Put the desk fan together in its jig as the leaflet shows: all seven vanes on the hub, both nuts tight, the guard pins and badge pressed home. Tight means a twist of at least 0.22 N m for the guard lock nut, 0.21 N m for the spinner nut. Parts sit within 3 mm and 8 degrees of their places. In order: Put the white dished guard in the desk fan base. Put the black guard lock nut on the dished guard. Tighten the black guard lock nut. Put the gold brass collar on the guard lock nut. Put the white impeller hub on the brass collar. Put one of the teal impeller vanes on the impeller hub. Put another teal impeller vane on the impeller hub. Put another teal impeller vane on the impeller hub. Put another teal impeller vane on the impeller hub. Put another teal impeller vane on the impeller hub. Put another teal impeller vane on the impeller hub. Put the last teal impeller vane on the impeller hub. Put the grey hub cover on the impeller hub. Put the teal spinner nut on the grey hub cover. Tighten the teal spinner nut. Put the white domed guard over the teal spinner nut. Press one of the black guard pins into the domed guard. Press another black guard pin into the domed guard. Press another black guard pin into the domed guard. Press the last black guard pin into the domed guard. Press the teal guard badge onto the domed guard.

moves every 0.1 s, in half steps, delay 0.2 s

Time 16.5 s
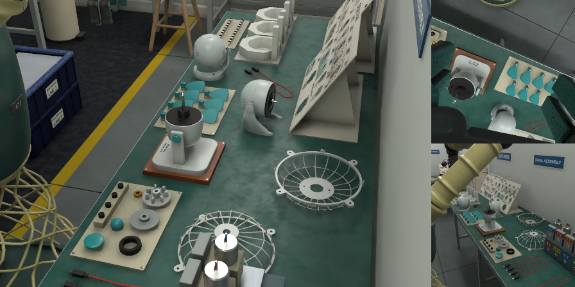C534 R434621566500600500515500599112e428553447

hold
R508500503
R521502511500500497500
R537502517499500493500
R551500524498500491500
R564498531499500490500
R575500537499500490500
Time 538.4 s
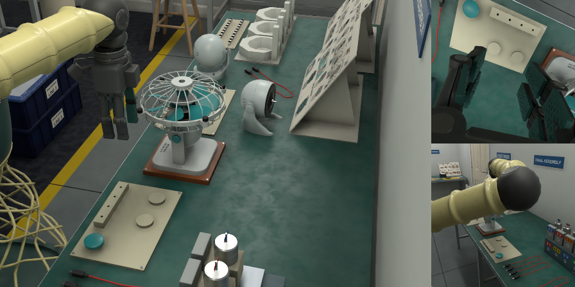C534 R448649478501600500519499598052e380592377

R468570453e457552461
R467568455500504500500
R467568455500506500500
R467572457500506500500
R472576463500504500500
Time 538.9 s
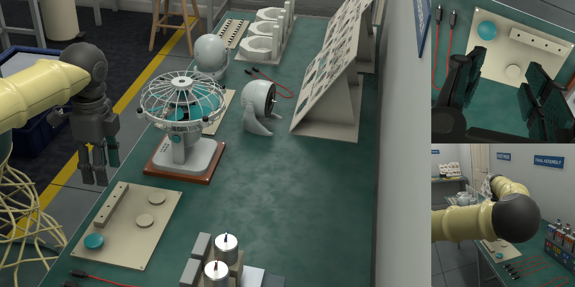C534 R439668464501600500524499597052e367606367

R481582476
R491582487
R497574494
R499560496e506526497
R499544499e507522499
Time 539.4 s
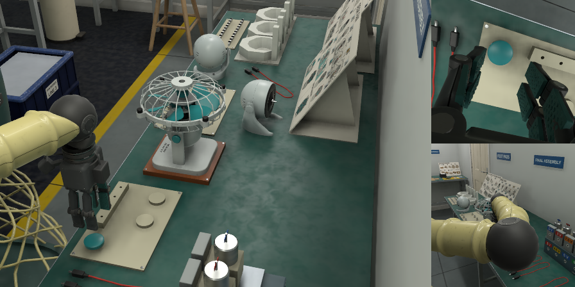C534 R435690458501600500525499597052e362615363

R499532501500502500500
R500516503
hold
R500498500
hold
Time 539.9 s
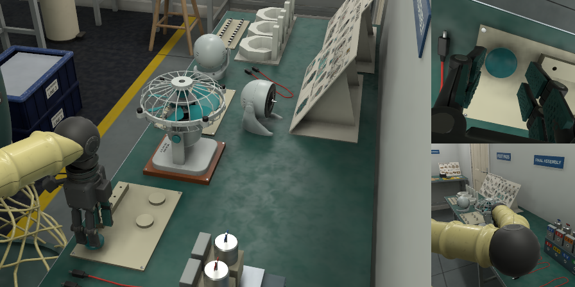C534 R434698458501600500526500597052e363618363

R500500500
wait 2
R497502500
R496506498
R496510498
R496514498
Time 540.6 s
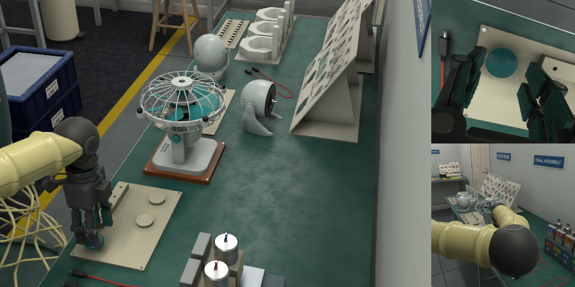C534 R434698457501600500526499597052e362619362

R497512500
R499508501
hold
hold
hold
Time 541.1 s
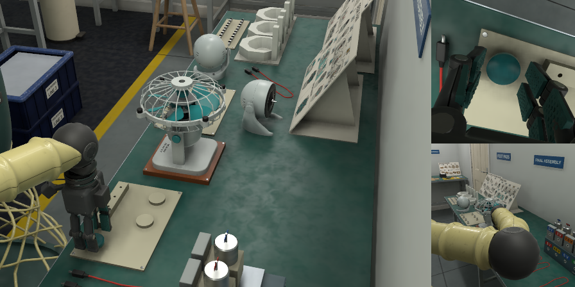C534 R433701457501600500526500597052e362620362

R500500500
R499502501
hold
R499504501
R500506500
R500506500
R500504500
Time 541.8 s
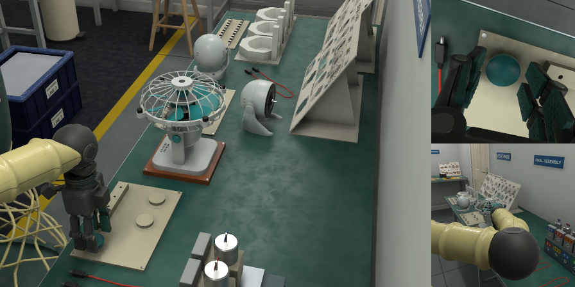C534 R433702457501600500526500597052e362620362

R500504500
R500504500
hold
R499502501
hold
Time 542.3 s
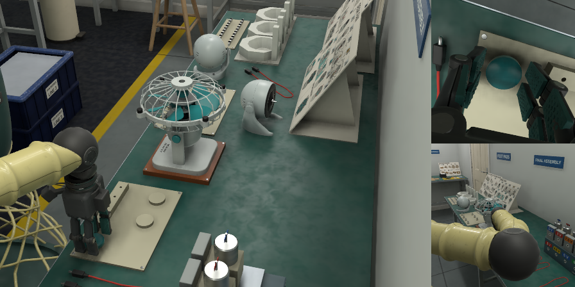C534 R433703457501600500526499597052e362621362

hold
hold
R501498501500500500503
R500496503500500500495
hold
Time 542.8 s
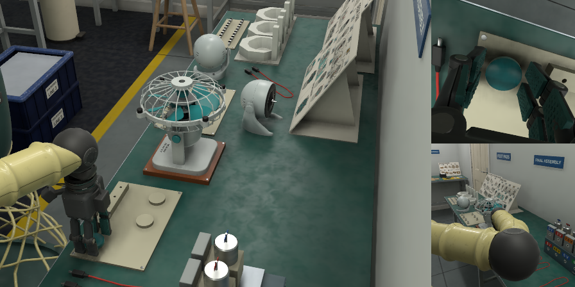C534 R433704457501600500526499597055e362621362

hold
R500500500
R500500500500500500493
hold
R500500500500500500486
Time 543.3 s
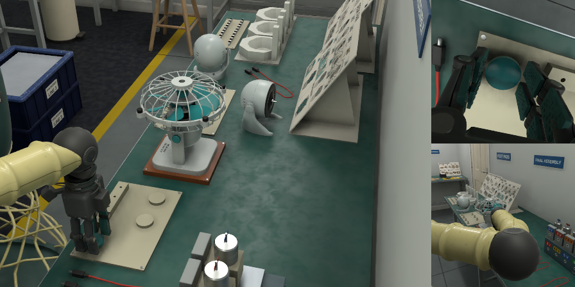C534 R433703457501600500526499597041e362620362

hold
R499500501500500500490
R500500503500500500490
R501500501500500500490
hold
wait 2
